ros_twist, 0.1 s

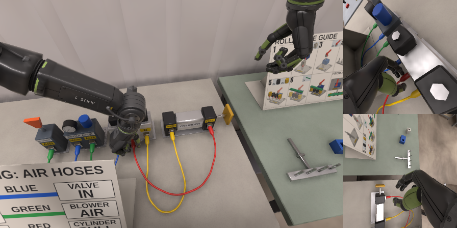R 473 -259 334, 20 42 -88, -40 -79 -47, 26, tips 15 26 124, 24 67 125, 6 67 125, -10 40 66, -21 39 60. L 376 129 55, 0 -31 -95, 10 -95 31, 21, tips 14 -28 125, 23 -63 125, 6 -65 125, -10 -42 58, -22 -41 52. Base. Camera 98 -3 604, 61 -1 -80, -2 -100 0

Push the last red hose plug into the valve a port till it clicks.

right_twist: {linear: {x: 0.000, y: 0.000, z: 0.000}, angular: {x: 0.00, y: 0.00, z: 0.00}}
right_gripper: {position: 0.026}
right_thumb: {thumb_x: 0.000, thumb_y: 0.000, thumb_z: 0.000}
right_index: {index_x: 0.000, index_y: 0.000, index_z: 0.000}
right_middle: {middle_x: 0.000, middle_y: 0.000, middle_z: 0.000}
right_ring: {ring_x: 0.000, ring_y: 0.000, ring_z: 0.000}
right_little: {little_x: 0.000, little_y: 0.000, little_z: 0.000}
left_twist: {linear: {x: 0.000, y: 0.000, z: 0.000}, angular: {x: 0.00, y: 0.00, z: 0.00}}
left_gripper: {position: 0.011}
left_thumb: {thumb_x: 0.000, thumb_y: 0.000, thumb_z: 0.000}
left_index: {index_x: 0.000, index_y: 0.000, index_z: 0.000}
left_middle: {middle_x: 0.000, middle_y: 0.000, middle_z: 0.000}
left_ring: {ring_x: 0.000, ring_y: 0.000, ring_z: 0.000}
left_little: {little_x: 0.000, little_y: 0.000, little_z: 0.000}
cmd_vel: {linear: {x: 0.000, y: 0.000}, angular: {z: 0.00}}
